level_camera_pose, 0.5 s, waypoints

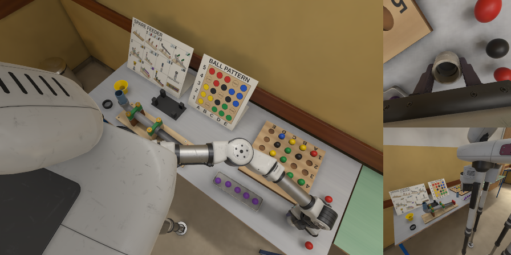R 434 984 53, 0 100 1, 62 1 -78, 49. Base. Camera 1770, -1 89 46, 100 1 0
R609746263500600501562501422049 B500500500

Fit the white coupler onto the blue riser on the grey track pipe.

R592734280500600501564501423039
